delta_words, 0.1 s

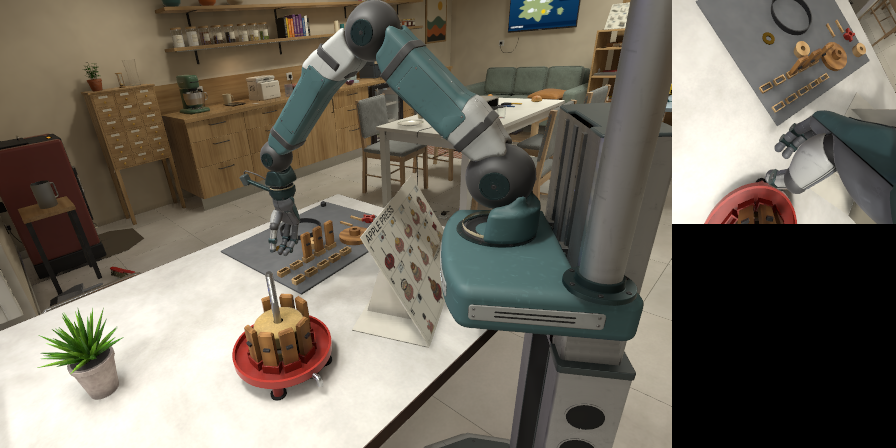R -190 469 895, -29 80 -53, 40 60 69, 28, tips 15 26 124, 24 68 125, 7 68 125. Base. Camera 656, -4 42 91, 100 9 0

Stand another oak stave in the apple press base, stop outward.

R right 10 down 6 away 56 tipnear 2 cw 24 tipright 5t500500500i500501500m500500500 B500500500
